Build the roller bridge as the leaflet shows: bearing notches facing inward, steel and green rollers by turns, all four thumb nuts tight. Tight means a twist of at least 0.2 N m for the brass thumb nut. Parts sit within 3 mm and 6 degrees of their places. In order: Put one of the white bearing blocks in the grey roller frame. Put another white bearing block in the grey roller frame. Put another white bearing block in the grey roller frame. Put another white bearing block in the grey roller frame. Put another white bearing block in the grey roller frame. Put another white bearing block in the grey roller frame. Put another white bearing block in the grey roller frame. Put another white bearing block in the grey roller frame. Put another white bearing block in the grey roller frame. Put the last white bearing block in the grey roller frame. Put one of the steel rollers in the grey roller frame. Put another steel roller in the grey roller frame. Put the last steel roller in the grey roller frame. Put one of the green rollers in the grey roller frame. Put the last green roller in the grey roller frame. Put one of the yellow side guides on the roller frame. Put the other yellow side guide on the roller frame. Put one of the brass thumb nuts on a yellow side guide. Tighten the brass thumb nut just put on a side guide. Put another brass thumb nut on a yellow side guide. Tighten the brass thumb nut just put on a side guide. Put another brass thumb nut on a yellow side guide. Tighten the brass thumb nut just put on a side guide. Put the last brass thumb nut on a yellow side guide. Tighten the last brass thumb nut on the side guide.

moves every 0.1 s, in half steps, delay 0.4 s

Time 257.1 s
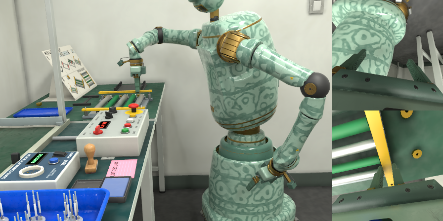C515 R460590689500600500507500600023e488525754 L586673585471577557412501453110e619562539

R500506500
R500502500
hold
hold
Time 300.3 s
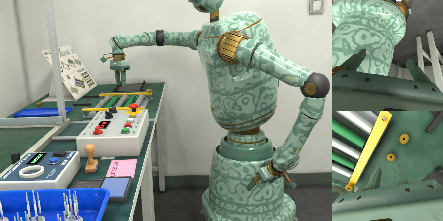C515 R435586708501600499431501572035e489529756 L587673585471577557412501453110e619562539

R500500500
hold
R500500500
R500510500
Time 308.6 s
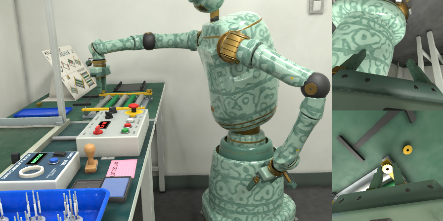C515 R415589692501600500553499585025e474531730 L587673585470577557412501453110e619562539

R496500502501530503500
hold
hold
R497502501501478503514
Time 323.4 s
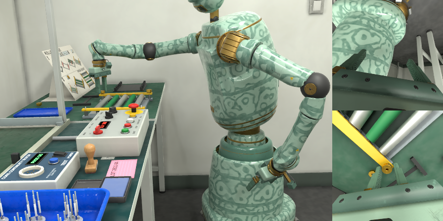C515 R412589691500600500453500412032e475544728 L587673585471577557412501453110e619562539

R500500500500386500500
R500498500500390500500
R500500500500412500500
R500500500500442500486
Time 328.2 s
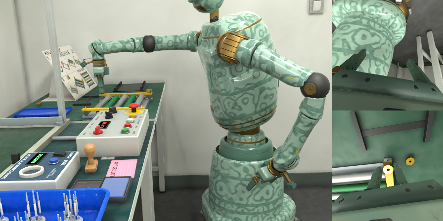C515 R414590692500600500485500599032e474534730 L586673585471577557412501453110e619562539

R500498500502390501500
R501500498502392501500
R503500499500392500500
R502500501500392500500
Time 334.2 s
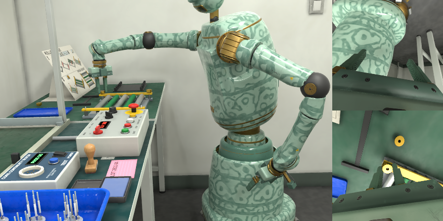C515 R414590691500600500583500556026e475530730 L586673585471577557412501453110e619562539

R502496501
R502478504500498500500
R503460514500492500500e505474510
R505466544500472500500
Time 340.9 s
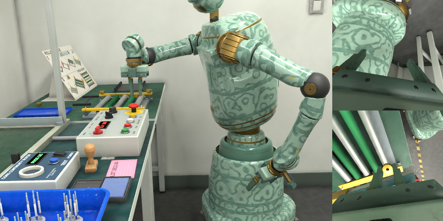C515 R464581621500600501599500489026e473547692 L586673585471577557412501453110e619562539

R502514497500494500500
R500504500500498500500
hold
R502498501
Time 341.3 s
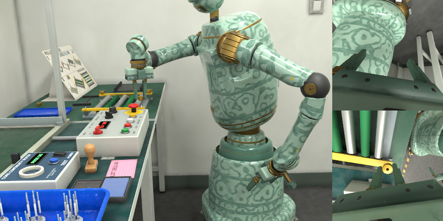C515 R469583614500600500594500534026e476551683 L587673585471577557412501453110e619562539

hold
R501504498
R502508494
R503512492
R503514495
R501512498
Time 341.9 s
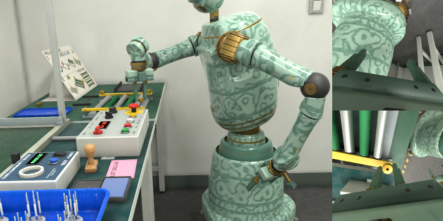C515 R469585614500600500593500535026e476553682 L587673585471577557412501453110e619562539

R500510500
R502510501
R501510503500502500500
R502504504500520500500
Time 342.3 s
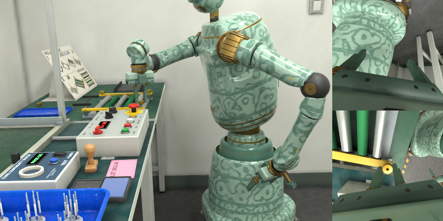C515 R469587613500600500594500535026e477555681 L587673585471577557412501453110e619562539

R503504502501544498500
R503504502501572498500e493482507
R505504503501598498500
R505504503501608498500
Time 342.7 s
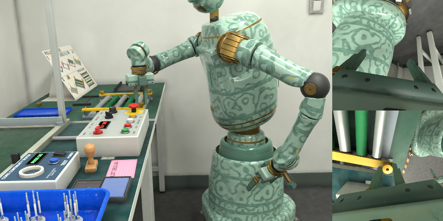C515 R469589612499600500594501535026e478557681 L586673585471577557412501453110e619562539

R506504502501608498500
R506504502501610498500e491472506
R507504500501610498500
R507504500501610498500
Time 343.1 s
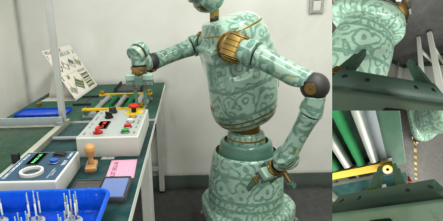C515 R469589612499600500599501483026e476553683 L586673585471577557412501453110e619562539

R507504500499610497500
R508502498499610497500
R507502497499608497500
R507502497499608497500
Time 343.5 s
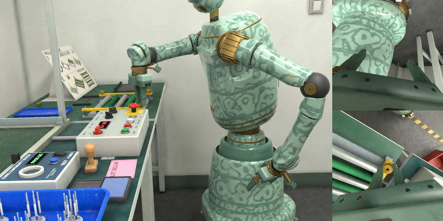C515 R468589612499600500554500416026e474545684 L586673585471577557412501453110e619562539

R507502497499610497500
R505502496499610497500
R505502496500610500500
R503502495500610500500
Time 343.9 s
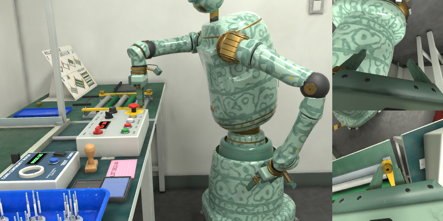C515 R467589613499600500474500403026e473537685 L586673585471577557412501453110e619562539

R503502495498610499500
R502502494498608499500
R500502496498608499500
R500502496497610501500
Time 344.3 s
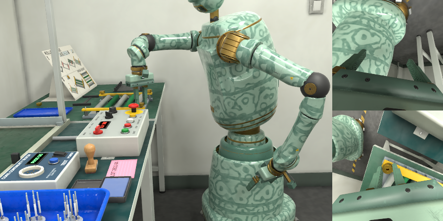C515 R467589613499600500411500454026e473529685 L587673585471577557412501453110e619562539

R499502497499610502500
R499502497500610500500
R499502497498610499500
R498502499499610502500
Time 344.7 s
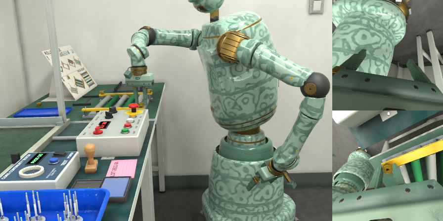C515 R468589614500600501406500534026e474521683 L587673585471577557412501453110e619562539

R500502500499606502500
R500502500499584502500
R500502500500558500500
R500502500500530500500
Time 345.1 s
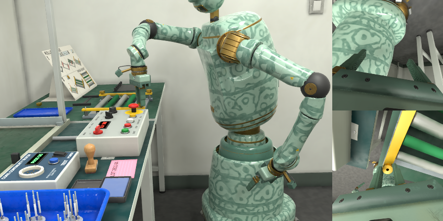C515 R469589614500600500462500593026e476513681 L587673585470577557412501453110e619562539

hold
R500502500500502500500
hold
R500502500500496500515
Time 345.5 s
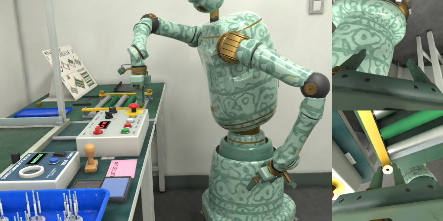C515 R469589613500600500525500597026e478507679 L587673585470577557412501453110e619562539

R502502501500478500507
R503504499500454500500
R504502498500422500500
R503500499500398500500
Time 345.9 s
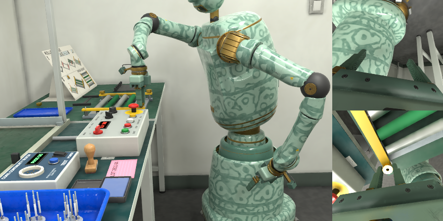C515 R469589613500600500529500596026e479507679 L587673585471577557412501453110e619562539

R499500502500388500500
R499500502500386500500
R500500500500386500500
R500500500500386500500
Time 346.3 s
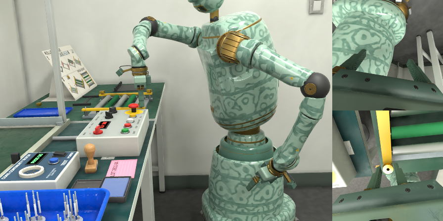C515 R469590613500600500483500599033e477511680 L587673585471577557412501453110e619562539

R500500500500386500500
R502500501500384500500
R502500501500386500500
R500500500500386500500
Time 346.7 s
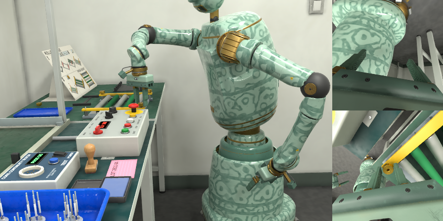C515 R468590614500600500414500550033e474520683 L587673585471577557412501453110e619562539

R500500500500386500500
R502500501500386500500
R502500501499384502500
R501500498499386502500
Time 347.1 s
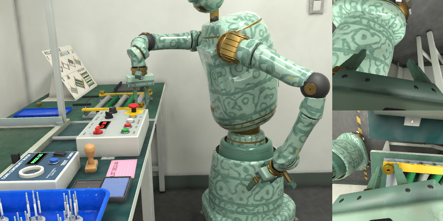C515 R468590613501600500406501465033e473529685 L587673585471577557412501453110e619562539

R501500498500386500500
R500500500500386500500
R500500500500386500500
R502500501500386500500
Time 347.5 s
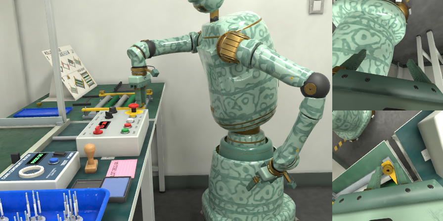C515 R468590613500600500468500405033e473537685 L586673585471577557412501453110e619562539

R502498501500386500500
R500498500500386500500
R501500498500384500500
R501500498500386500500
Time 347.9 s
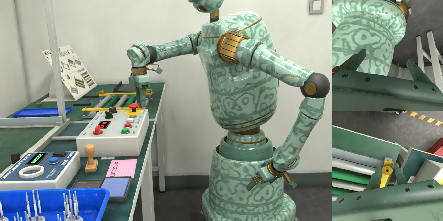C515 R468590612500600500552500415033e474545684 L586673585471577557412501453110e619562539

R502500501500386500500e515538488
R502500501500390500500
R500500500500412500500
R500500500500444500485
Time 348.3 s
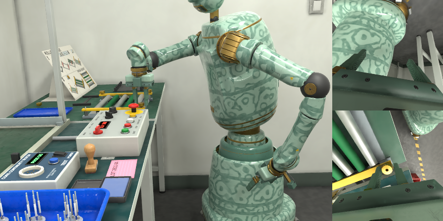C515 R469590612500600501599500486033e476552682 L587673585471577557412501453110e619562539

R502500501500492500500
R502500501500536500500
R502498501500576500500e490482508
R502498501500606500500
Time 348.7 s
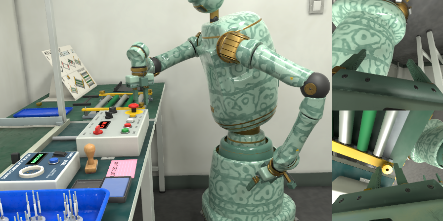C515 R469590612500600500583500556031e479559680 L586673585471577557412501453110e619562539

R502498501500616500500
R503498502500618500500
R503498502502618501500e489464510
R503498502501618498500
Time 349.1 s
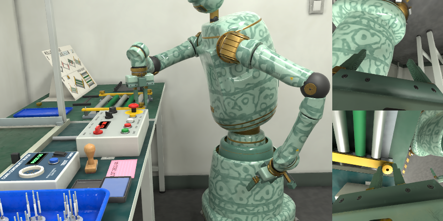C515 R469590612500600500597500524026e478557681 L586673585471577557412501453110e619562539

R504498500500618500500
R504498500500618500500
R504498500501618498500
R506498499501616498500
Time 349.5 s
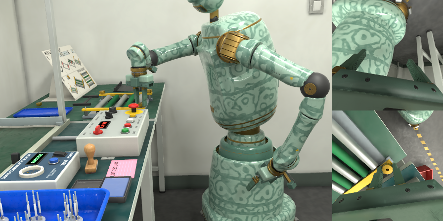C515 R468590612500600500580500440026e475550683 L586673585471577557412501453110e619562539

R506498499500618500500
R506498499500618500500
R506498499498618499500
R506498499498618499500
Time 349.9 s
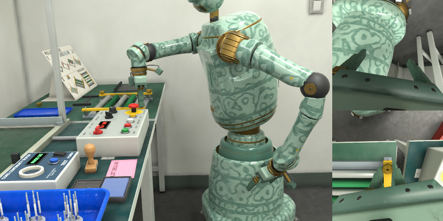C515 R467590612500600501505501400026e473542685 L586673585471577557412501453110e619562539

R506498499500618500500e501468498
R504498498500618500500
R504498498498618499500
R504498498498618499500
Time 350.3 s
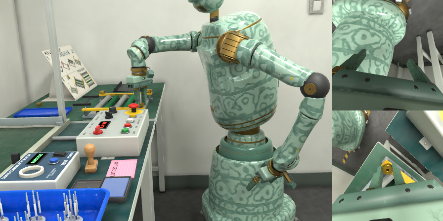C515 R467590613500600500426500433025e473533685 L586673585471577557412501453110e619562539

R504498498500618500500
R504498498500618500500
R504498498499616502500
R503498499499618502500
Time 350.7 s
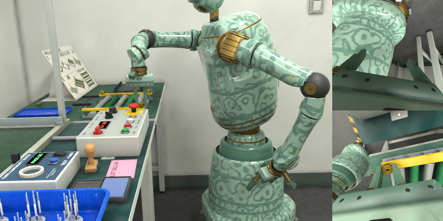C515 R468590614500600500401500515025e473526684 L586673585471577557412501453110e619562539

R503498499500618500500
R503498499500614500500
R503498499500592500500
R503498499500564500500e513472487
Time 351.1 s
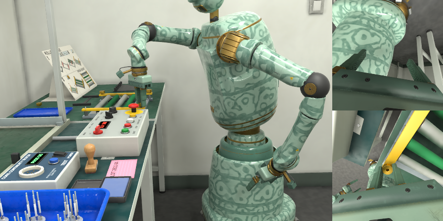C515 R469590614500600500448500585025e475517682 L586673585471577557412501453110e619562539

R503498499500534500500
hold
hold
R503496499500480500515
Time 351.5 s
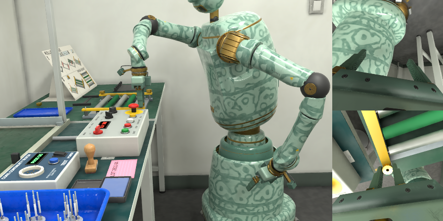C515 R469590613500600500519500598025e478509680 L586673585471577557412501453110e619562539

R503496499500454500507
R502496501500424500500
R499500502500398500500
R497500501500388500500
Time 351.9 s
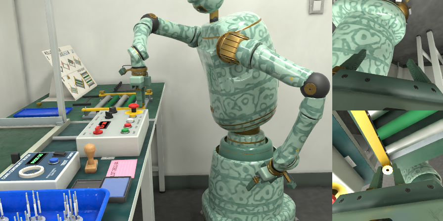C515 R469590613500600500526500597025e479507679 L586673585471577557412501453110e619562539

R500500500500386500500
R500500500500386500500
R500500500500386500500
R500500500500386500500
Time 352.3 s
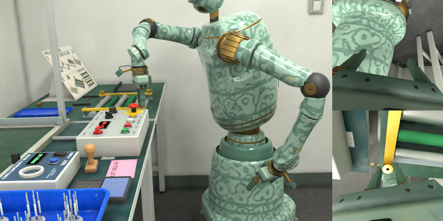C515 R469590614500600500462500593032e476513681 L587673585471577557412501453110e619562539

R502500501500384500500e497532505
R502500501500386500500
R501498498500386500500
R500500500500386500500
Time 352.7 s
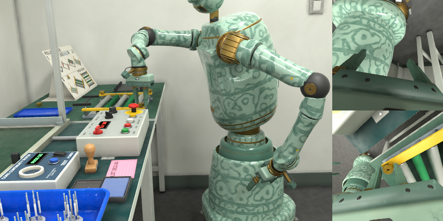C515 R468590614500600500405500530032e473523684 L586673585471577557412501453110e619562539

R500500500499386502500
R502500501499386502500
R502500501500386500500
R500500500500386500500
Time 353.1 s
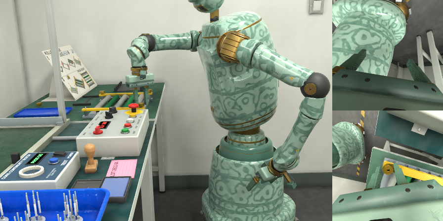C515 R468590613501600500416501445032e473530685 L587673585471577557412501453110e619562539

R501500498500386500500
R502500501502386501500
R500500500500386500500
R500500500500384500500e509542494
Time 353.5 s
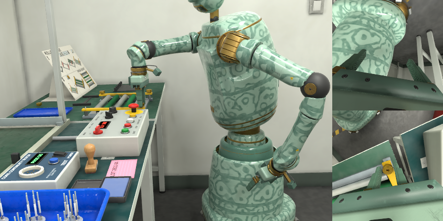C515 R468590612501600500489500401032e473538685 L586673585471577557412501453110e619562539

R502500501499386502500
R503500499500386500500
R500498500500386500500
R500498500500386500500
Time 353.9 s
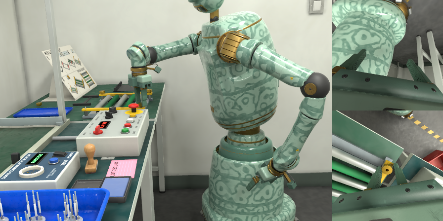C515 R468590612501600501570500428032e474546684 L587673585471577557412501453110e619562539

R500500500500390500500e519536486
R500500500500414500500
R502500501500444500486
R502500501500490500500
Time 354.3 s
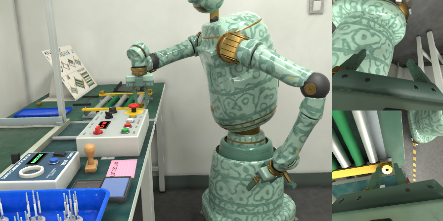C515 R469590612500600500600500508032e476554682 L587673585471577557412501453110e619562539

R501500498500538500500
R503500499500578500500
R503500499500604500500
R503500499500614500500e486468510
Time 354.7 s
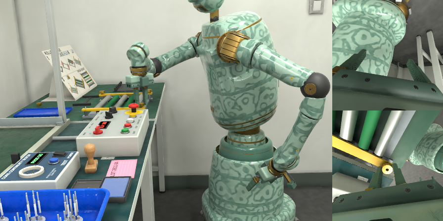C515 R469590613500600500580500560026e479560680 L587673585471577557412501453110e619562539

R503500499500614500500
R503500499500614500500
R503500499500616500500
R504498500501616498500e491468506
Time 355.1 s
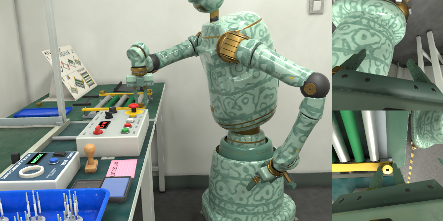C515 R469590612500600500600500501026e477555682 L586673585471577557412501453110e619562539

R504498500501616498500
R504498500500616500500
R506498499500616500500
R504498498500614500500
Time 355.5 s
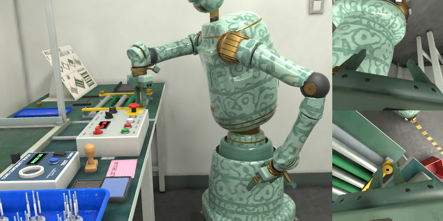C515 R468590612500600500564500423026e474547684 L586673585471577557412501453110e619562539

R504498498498614499500
R504498498498616499500
R504498498498616499500
R504498498500616500500
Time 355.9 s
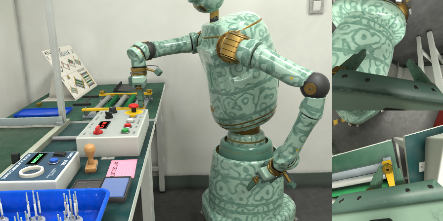C515 R467590613499600500482500402026e473540685 L586673585471577557412501453110e619562539

R504498498500616500500
R504498498498616499500
R504498498498614499500
R504498498500614500500
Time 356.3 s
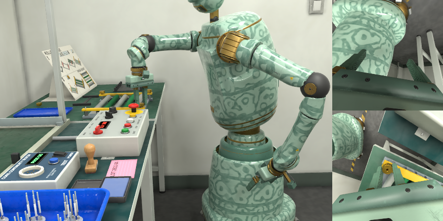C515 R467590613500600500413500452026e473531685 L586673585471577557412501453110e619562539

R504498498500616500500
R504498498500614500500
R504498498500614500500
R503498499500616500500
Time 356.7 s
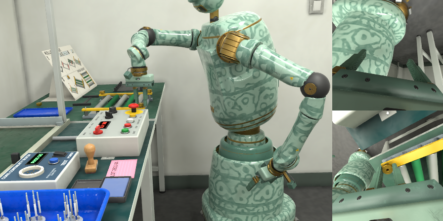C515 R468590614500600500407500537026e473523684 L586673585471577557412501453110e619562539

R501498498500612500500
R501498498500588500500
R501498498499560502500
R501498498499532502500
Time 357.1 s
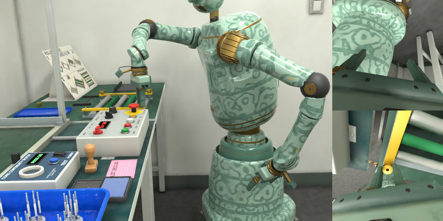C515 R469590614500600500469500595026e476514682 L586673585471577557412501453110e619562539

hold
hold
R503496499500476500514
R503496499500450500507
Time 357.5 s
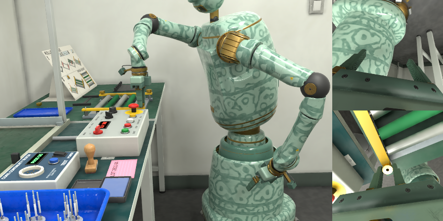C515 R469590613500600500527500596026e478508679 L586673585471577557412501453110e619562539

R503496499498420499500
R500498500500396500500
R499500502500386500500
R500500500500386500500
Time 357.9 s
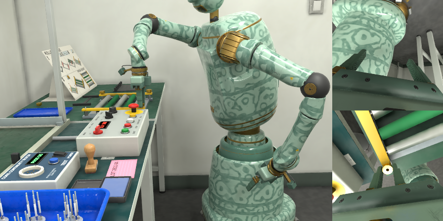C515 R469590613500600500518500598038e478508679 L586673585471577557412501453110e619562539

R500500500500386500500
R500500500500386500500
R500500500500386500500
R500500500500386500500e496532502
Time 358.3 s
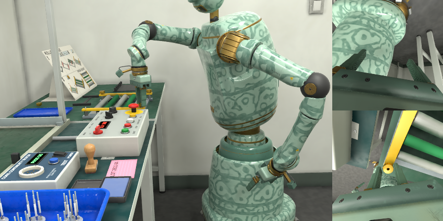C515 R469590614500600500443500582033e475515682 L587673585471577557412501453110e619562539

R502500501500386500500
R502500501499386502500
R502500501499386502500
R500500500502386501500
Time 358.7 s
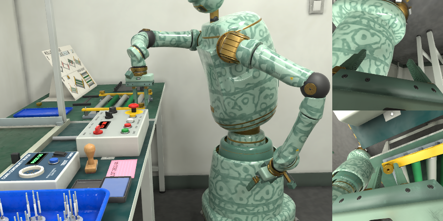C515 R468590613501600500400501509033e473525684 L586673585471577557412501453110e619562539

R500500500502384501500
R500500500500384500500
R502498501500386500500
R502498501500386500500
